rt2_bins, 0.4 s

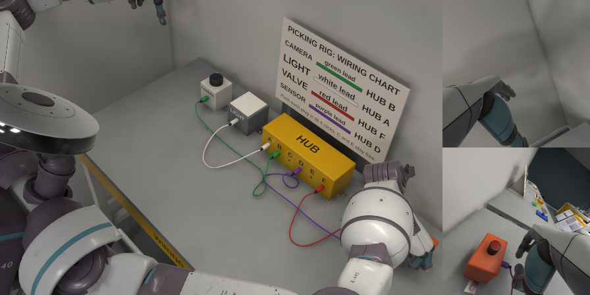R 741 -567 70, 1 0 -100, -14 -99 0, 4, tips 19 40 132, 27 75 135, 9 55 80. L 757 517 275, 1 0 -100, 0 -100 0, 119, tips 22 14 152, 30 -130 154, 6 -130 154. Base. Camera -36 -740 1209, 45 50 -74, 75 -67 0

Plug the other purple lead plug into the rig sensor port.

0 71 117 168 128 128 158 229 131 127 129 128 130 128 128 128 135 128 128 128 128 128 128 0 128 128 128 128 128 128 128 128 128 128 128 128
